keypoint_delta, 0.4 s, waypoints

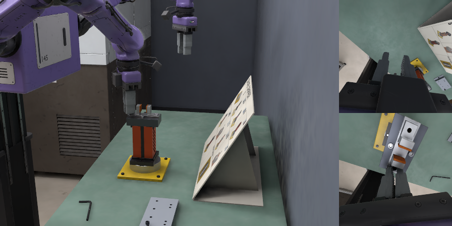R -122 389 1228, 0 100 0, 38 0 -92, 8. L 55 261 1531, 0 100 0, 50 0 -87, 28. Base. Camera 593, 0 31 95, 100 0 0

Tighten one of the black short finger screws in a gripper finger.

R501499510521500491479500509 L500500500500500500500500500 B500500500
